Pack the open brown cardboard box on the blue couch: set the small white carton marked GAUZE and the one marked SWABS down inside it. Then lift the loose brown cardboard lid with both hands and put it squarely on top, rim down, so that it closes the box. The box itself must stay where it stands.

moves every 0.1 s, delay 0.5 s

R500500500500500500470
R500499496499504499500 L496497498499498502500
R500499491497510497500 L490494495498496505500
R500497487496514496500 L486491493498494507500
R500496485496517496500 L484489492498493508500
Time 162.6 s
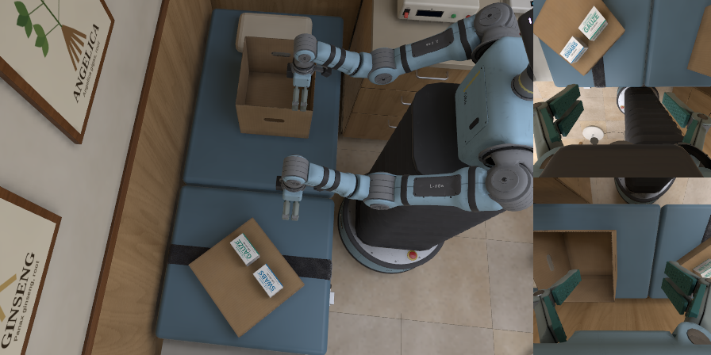C571 R523802430500600500490500400120e580762428 L515801341500600501510499600120e571763333

R500495484495518495500 L483488492497492509500
R500495484495517495500 L483488491497492510500
R501495484495517495500 L483488491497492510500
R501495484495517495500 L483488490497492509500
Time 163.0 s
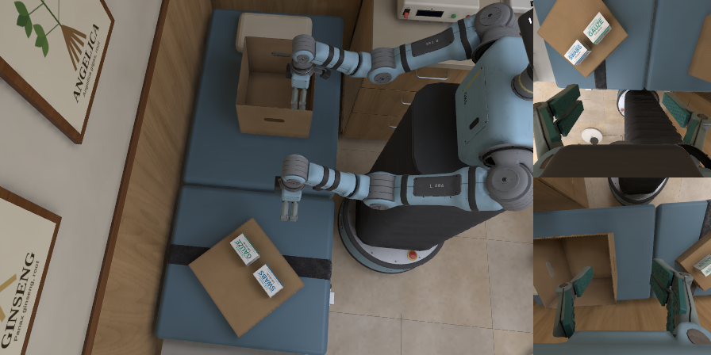C571 R523801426504600496475497403090e579760427 L510798339493600498503502600120e571762333

R501494484495518495500 L484488490497492509500
R501493483495518495500 L484489491497492510500
R501493483495517495500 L485488492497492510500
R500494483495517494500 L485487493497492509500
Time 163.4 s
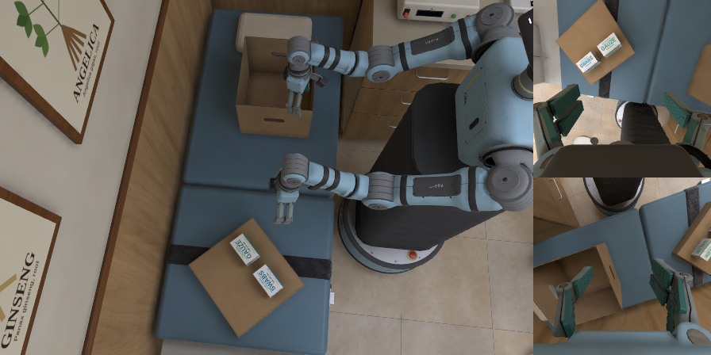C571 R523800420509599489454494412090e577756426 L504794336482598494492505600120e570760332

R500494484495517494500 L485487492497493509500
R500492484495517494500 L485489492496493510500
R500492484495517494500 L486489492496492510500
R500492484495517494500 L487488491497492510500
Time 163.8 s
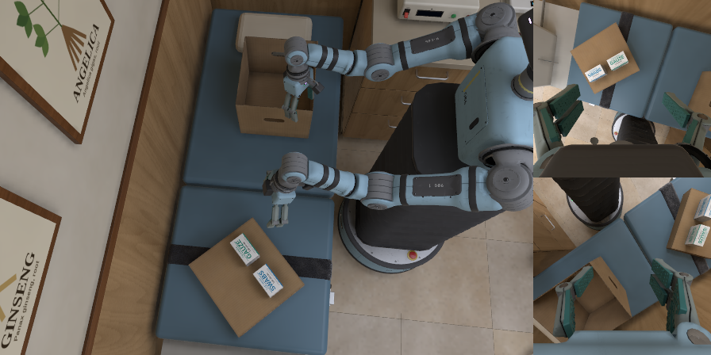C571 R523797413512597480432493427090e575753425 L497789332471595487480507598120e569759333

R500493484495516494500 L487488491497493509500
R501492483495517494500 L485488490497493510500
R501492483496517494500 L485488490497493510500
R500492483495517494500 L486487490497492510500
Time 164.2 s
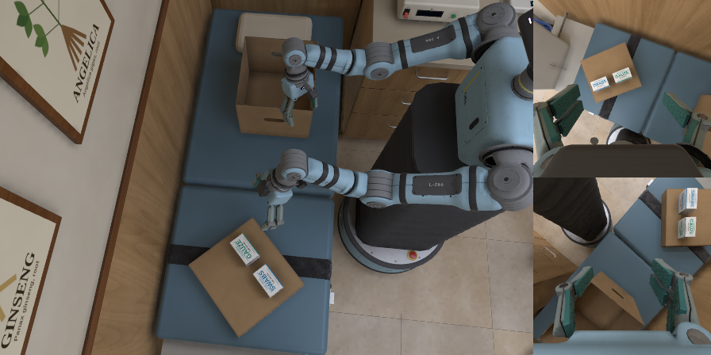C571 R523794405514594469414496450090e574751424 L490784328460589478466508594120e568757333

R500491484495517493500 L486486490497492510500
R500491485495517493500 L487486490497493510500
R499491485495516493500 L488486490497493510500
R498491484495516493500 L489487488497493510500
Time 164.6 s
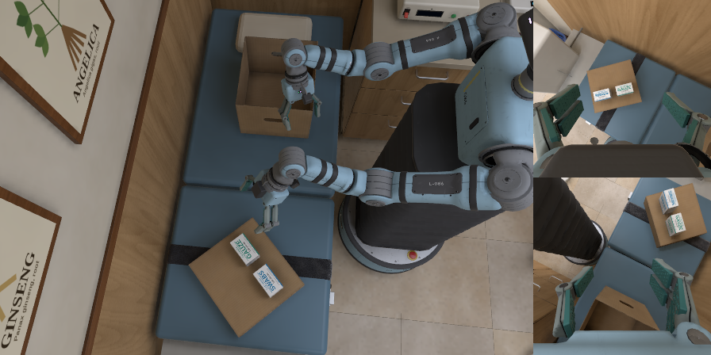C571 R523791399513591461405501470090e574751423 L485779325452583471457506590120e567756334

R498491485495517493500 L490489489498494509500
R499491485495517493500 L492491492498495507500
R499491484495516493500 L495494495498497505500
R499491485495516493500 L498497498
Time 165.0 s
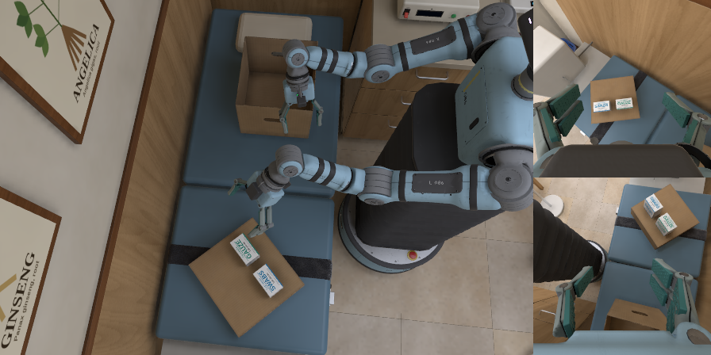C571 R522787392511587452401510494090e575751422 L479774321445574462447503585120e566753334

R499491485495517493500
R498491486495516493500
R497492487495515494500
R498493489496512495500
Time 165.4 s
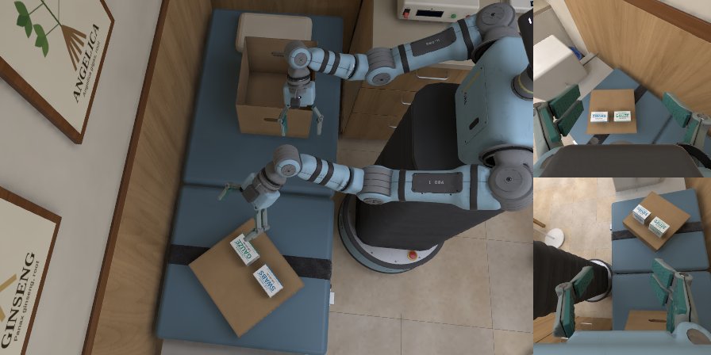C571 R521783385507582443405522520090e575753420 L475770317440567456440499580120e565752334

R499495492497508496500
hold
hold
hold
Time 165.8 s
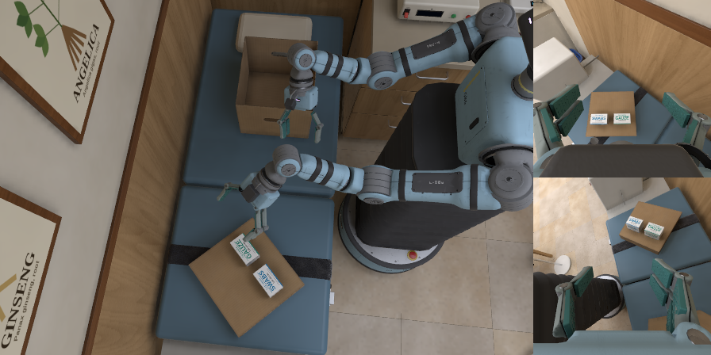C571 R521780380501578438413532538090e577755418 L475770317440567456440499580120e565752334

hold
R501502500 L500502500
R501505500e501506500 L500505500e500505500
R500508500e500510500 L501509500e500510500
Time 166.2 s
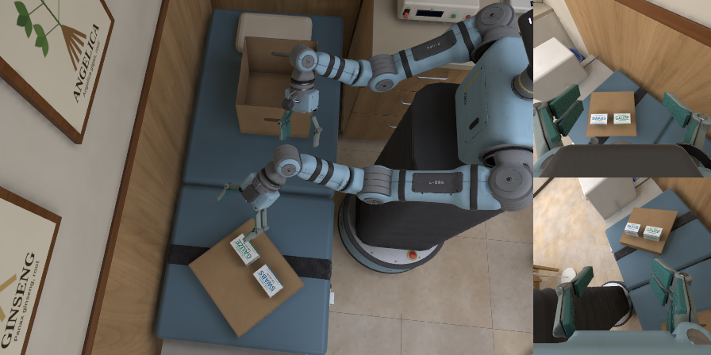C571 R520779378499576436417536543090e577756418 L475770317440567456440500580120e565752334

R500512500e500514500 L501512500e500514500
R500514500e500516500 L500514500e500515500
R500518500e500519500 L500518500e500518500
R500521500e500522500 L500521500e500521500
R500524500e501524500 L500524500e500523500
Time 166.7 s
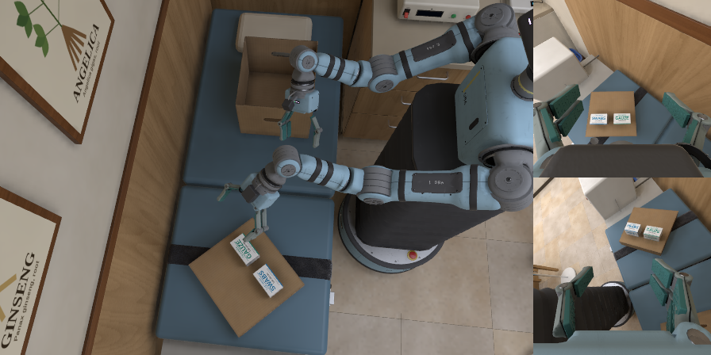C571 R520781378499576436417536543090e577758418 L475772317440567456440500580120e565754334

R500526500e501525500 L500526500e501524500
R500525500e501524500 L500525500e501523500
R500524500e501524500 L500523500e500523500
R500523500e500523500 L500522500e500523500
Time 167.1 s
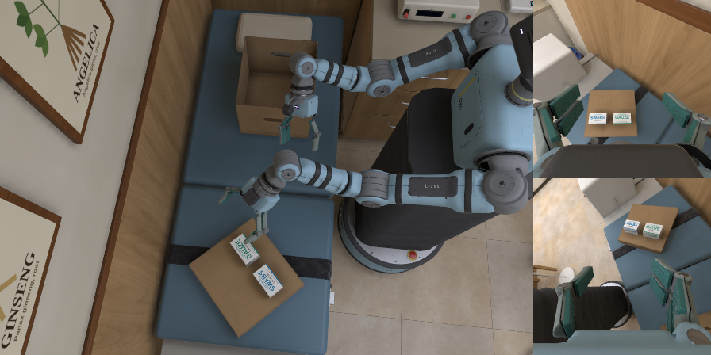C571 R520789378499576436417536543090e577765418 L475780317440567456440500580120e565762334

R500522500e500523500 L500522500e500523500
R500521500e500523500 L500522500e500522500
R500520500e500522500 L500520500e500521500
R500521500e500522500 L501521500e500522500
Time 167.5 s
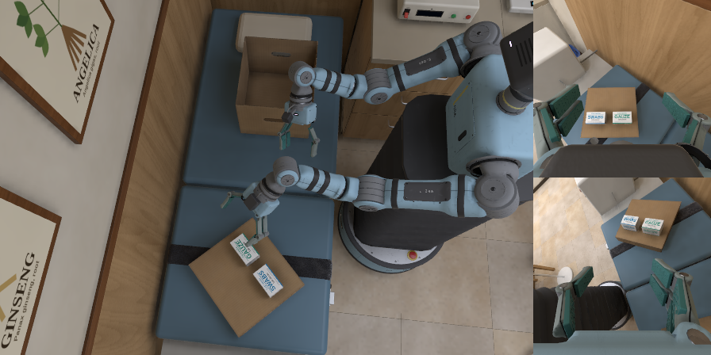C571 R520799378499576436417536543090e578776418 L475791317440567456440500580120e566772334

R501523500e501523500 L501523500e500523500
R500522500e501523500 L500522500e500522500
R500521500e500522500 L500521500e500521500
R500523500e501523500 L500523500e500522500
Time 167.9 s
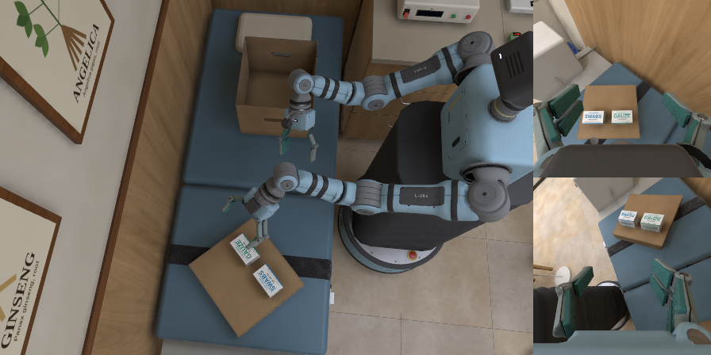C571 R520809378499576436417536543090e578785418 L475800317440567456440500580120e566781334

R500522500e501523500 L500522500e500522500
R500522500e500523500 L500522500e500522500
R500521500e500523500 L501521500e500522500
R501522500e501523500 L501522500e500523500
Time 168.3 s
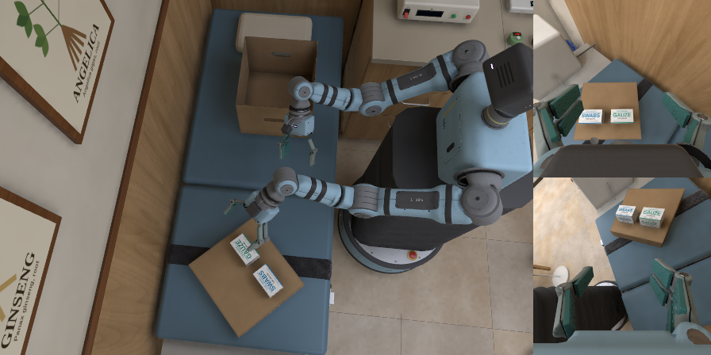C571 R520818378499576436417536543090e578794418 L475809317440567456440500580120e566791334

R500521500e501522500 L500521501e500521500
R500522500e501523500 L500522501e500521500
R500521500e500523500 L500521500e500522500
R500522501e500524500 L500522500e500523500
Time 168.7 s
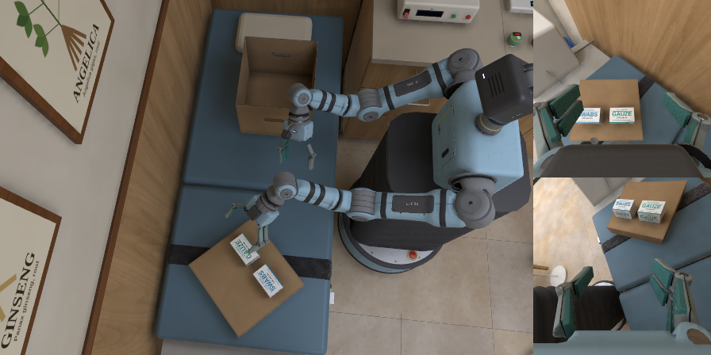C571 R520828378499576436417536543090e578804418 L475819317440567456440500580120e566800334

R500524500e501524500 L500524500e500524500
R500525500e501524500 L501525500e501524500
R500522500e501523500 L501522500e500522500
R501522500e501523500 L500522500e500522500
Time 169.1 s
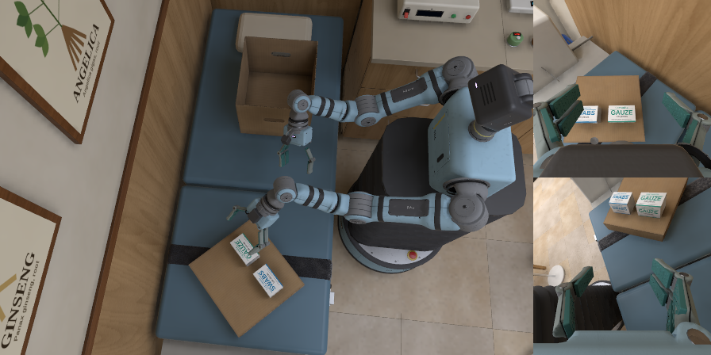C571 R520837378499576436417536543090e578813418 L475828317440567456440500580120e566810334

R500522500e501523500 L500521500e500521500
R500522500e500523500 L500522500e500522500
R500522500e500523500 L500522500e500522500
R500522500e501523500 L500523500e500523500
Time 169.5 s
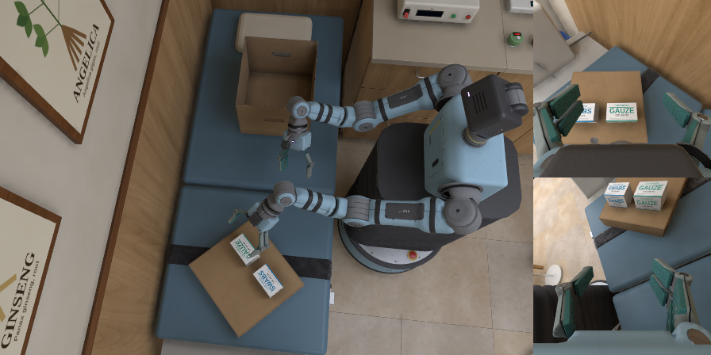C571 R520847378499576436417536543090e578823418 L475838317440567456440500580120e566820334

R500523500e501524500 L501523500e500523500
R500523500e501524500 L501523500e500523500
R501523500e501524500 L500523500e500523500
R500521500e500523500 L500521500e500521500
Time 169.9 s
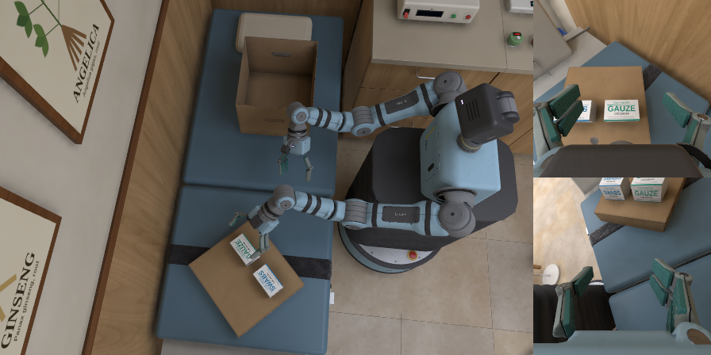C571 R520856378499576436417536543090e578833418 L475848317440567456440500580120e566829334

R500521500e500523500 L500521500e500522500
R500519500e499522500 L500518500e499521500
R500515500e499519500 L500515500e499518500
R500511500e500514500 L501512500e500513500
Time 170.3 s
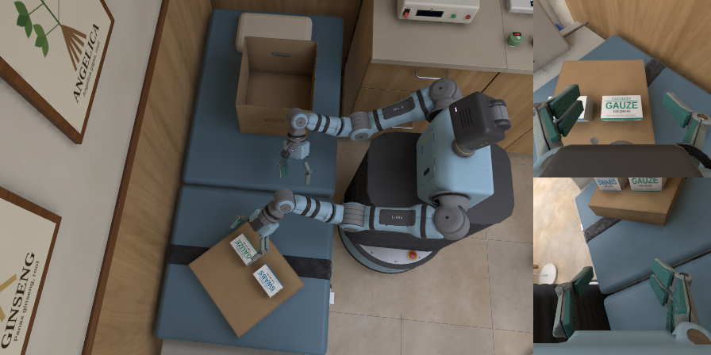C571 R520866378499576436417536543090e578842418 L475857317440567456440500580120e566839334

R500508500e501509500 L501509500e500509500
R501506500 L500505500
L500503500
R500501500
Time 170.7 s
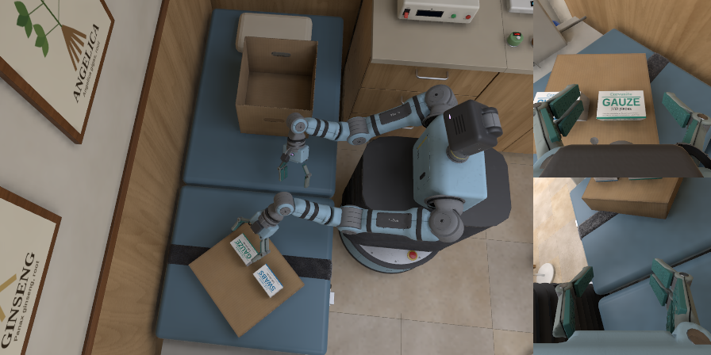C571 R520874378499576436417536543090e577851418 L475865317440567456440500580120e565847334

hold
hold
L499512498
L497523497500499500500
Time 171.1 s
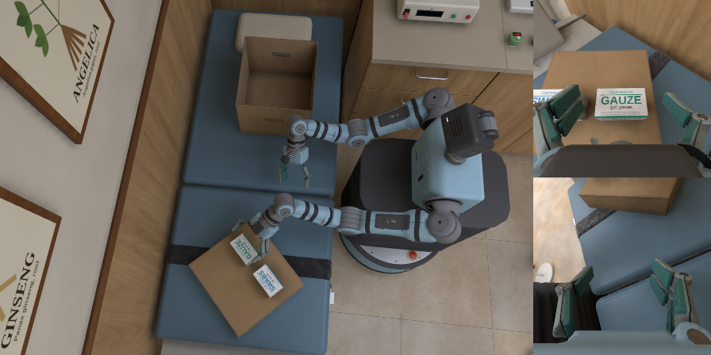C571 R520876378499576436417536543090e577854418 L475867317440567456440500580120e565850334

L496527497
L496526498
L497526497
L498523497
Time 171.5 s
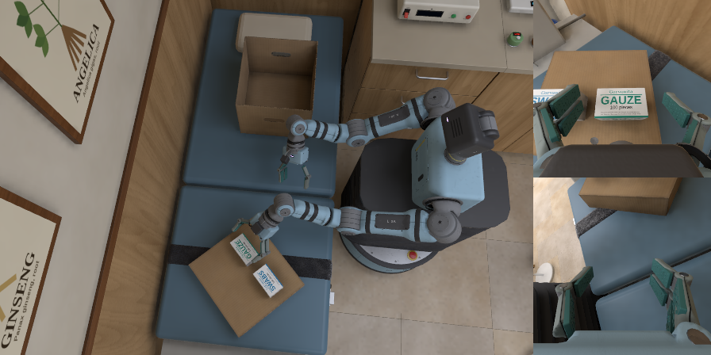C571 R520876378499576436417536543090e577853418 L475871316440567456440500580120e565850334

L498515498
L499505500501500500500
hold
L501500500500500500477
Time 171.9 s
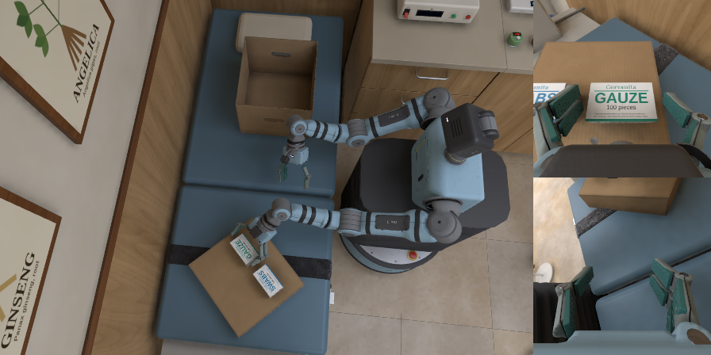C571 R520876378499576436417536543090e577853418 L473880315441567455439500580120e566851333

hold
hold
hold
hold
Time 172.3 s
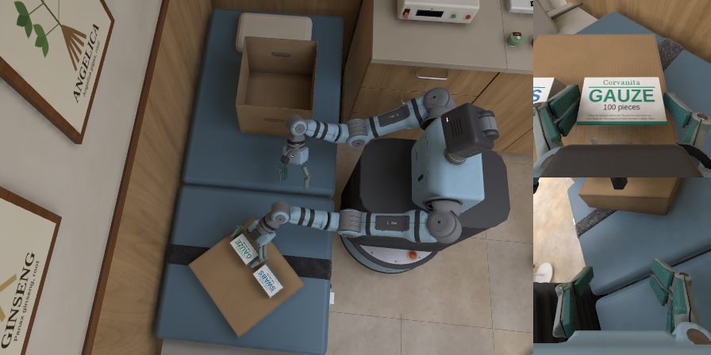C571 R520876378499576436417536543090e577853418 L473884315441567455439499580120e566852332

hold
L500497500
L500481501
L500463501
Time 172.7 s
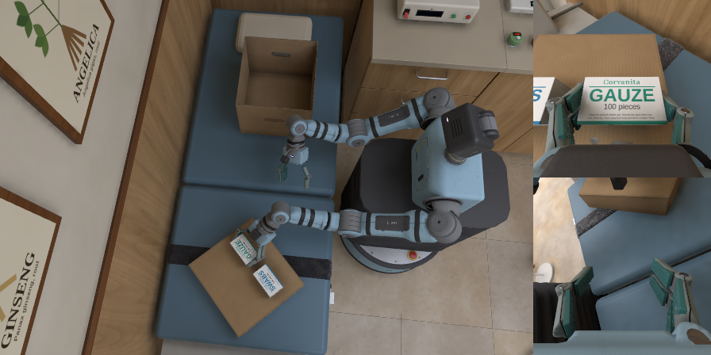C571 R520876378499576436417536543090e577853418 L473884315441567455439500580099e566852332

L500456500
L500459498
L500474498
hold
hold
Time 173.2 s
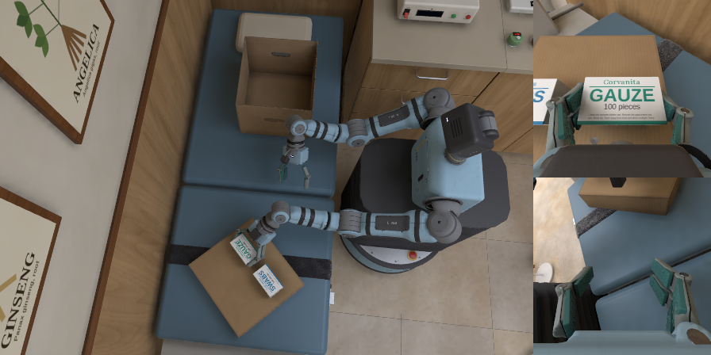C571 R520877378499576436417536543090e577853418 L473879315441567455440499580099e565850332

L500499500
hold
hold
R493493504500503503500 L499497512500507500500
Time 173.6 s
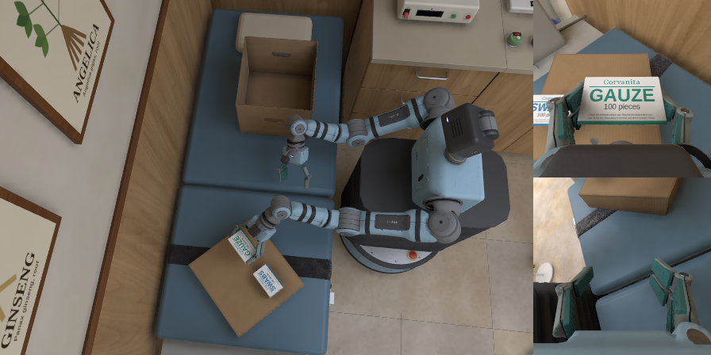C571 R520876378499576436417536543090e577853418 L473866315441567456440499580099e563846332

R484485509501506507500 L497494524499514500500
R480480512501507509500 L496491531499518500500
R479478513501508510500 L495490532499518500500
R479478514502508510500 L496492532499519500500
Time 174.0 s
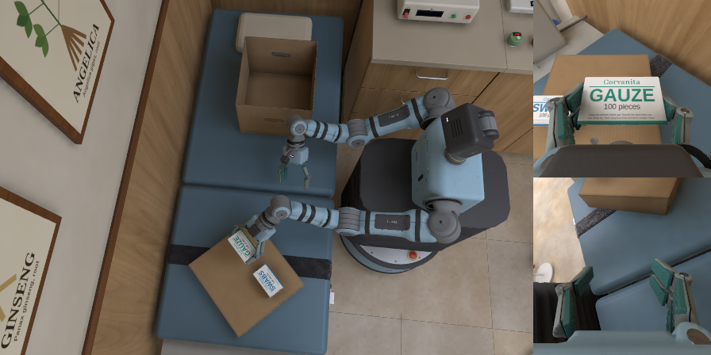C571 R520876378499576436417536543090e577853418 L473866314441567455439500580099e563846332

R479478514502508510500 L497493533499519500500
R478477514502508510500 L497494533499519500500
R477476515501509511500 L497493532499520500500
R479477515501509510500 L498492530499519501500
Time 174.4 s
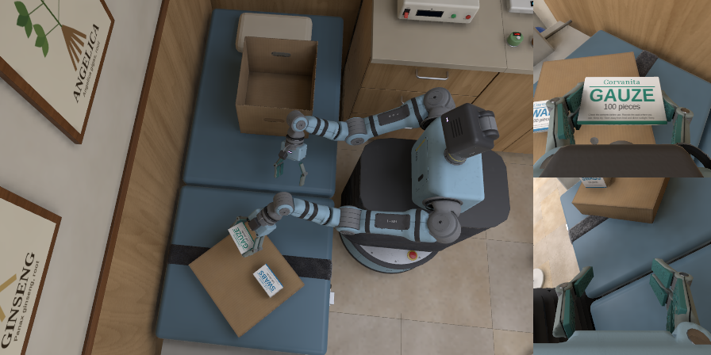C571 R514870382487577437418527550090e576851420 L472863324433567467456501590099e565848335

R480476514502509510500 L499491531499520501500
R481478514502508510500 L500492532499519501500
R482479514501508510500 L501493532499520501500
R485483511501507509500 L502494532499520501500
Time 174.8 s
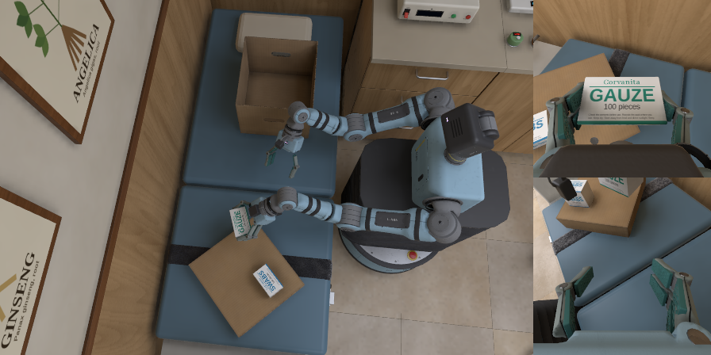C571 R504860388469575442421514560090e574848422 L470860338427567485482503598099e565849338

R489486508501506507500 L502493532500520501500
R495493504 L503492531500519501500
L504492531499520501500
L504492532499520501500
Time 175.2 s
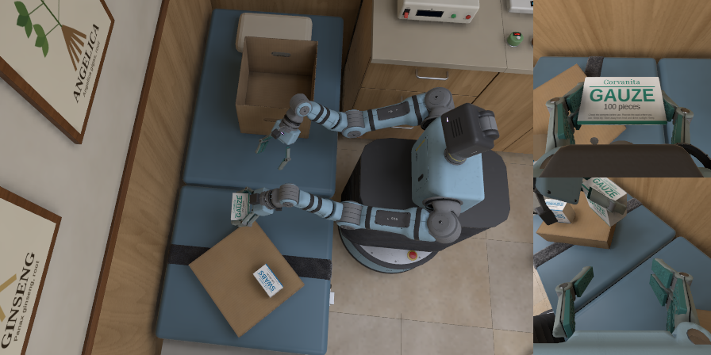C571 R495850395450570449429501571090e573845424 L470857353425566507514505599099e566848339

L504492533499519501500
L506492532500519502500
L508494530500519502500
L508495526500517502500
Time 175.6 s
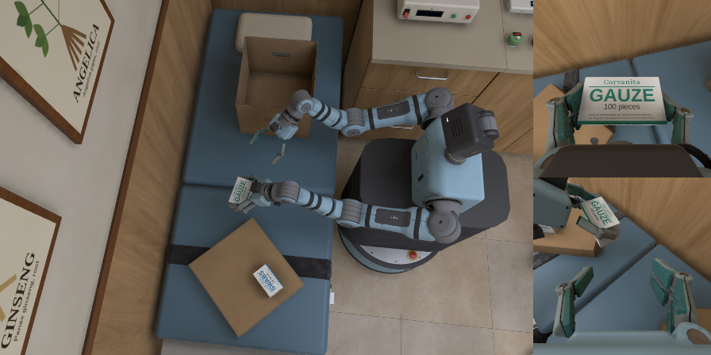C571 R492846397444567452433496574090e572844424 L472855364428565524537507592099e565845340

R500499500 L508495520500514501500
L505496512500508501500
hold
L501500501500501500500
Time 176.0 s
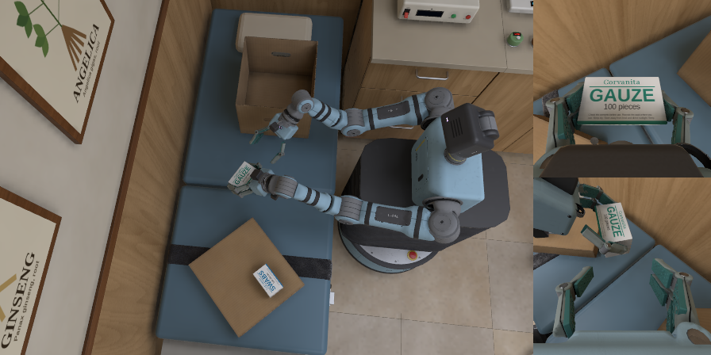C571 R492846397443567453433496574090e573844424 L474852379437564544564510576099e563840342

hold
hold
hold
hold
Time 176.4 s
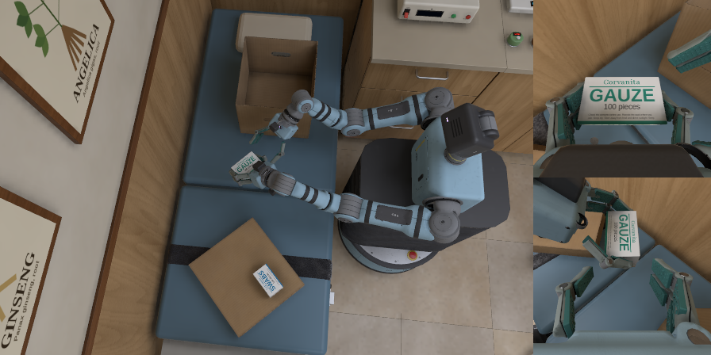C571 R492846397443567452433496574090e572844424 L476850385443564552573511567099e563838342

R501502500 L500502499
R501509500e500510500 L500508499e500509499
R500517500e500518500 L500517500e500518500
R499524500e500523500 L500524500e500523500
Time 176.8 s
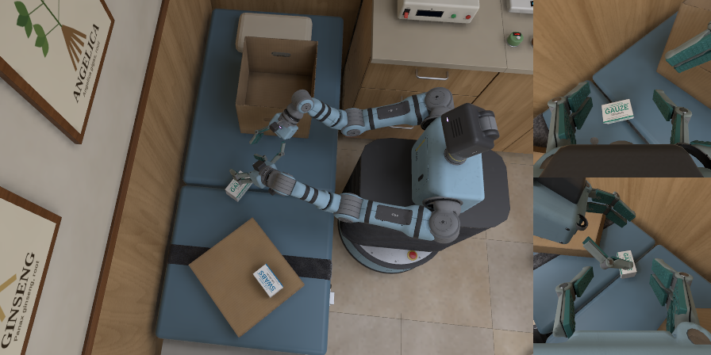C571 R492846397443567452433496574090e572844424 L476851385443564552573511567097e563838342

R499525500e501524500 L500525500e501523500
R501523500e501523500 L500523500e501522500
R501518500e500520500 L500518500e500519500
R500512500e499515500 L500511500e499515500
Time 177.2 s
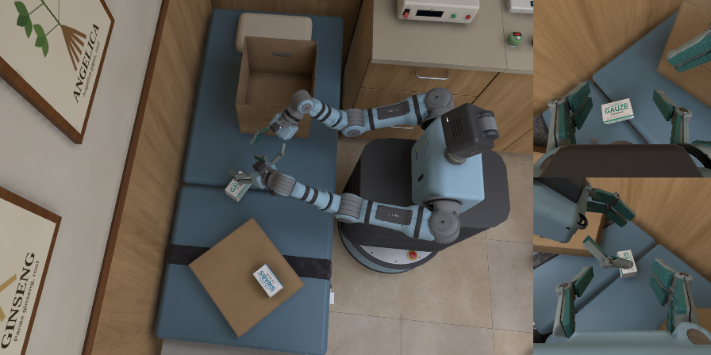C571 R492850397443567453433496574090e573848424 L476854385443564552573511567097e563842342

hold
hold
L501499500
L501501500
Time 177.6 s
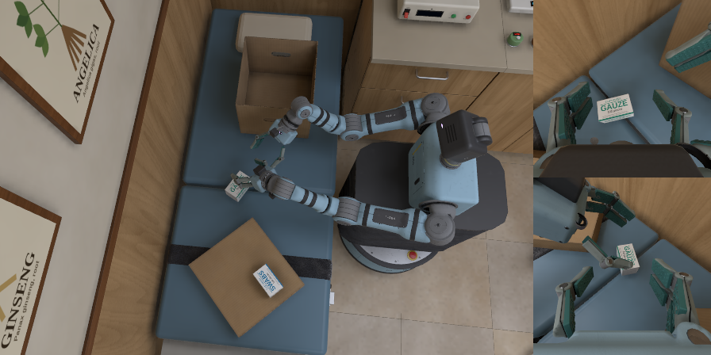C571 R492860397443567453433496574090e573858424 L476864385443564552573511567097e563851342

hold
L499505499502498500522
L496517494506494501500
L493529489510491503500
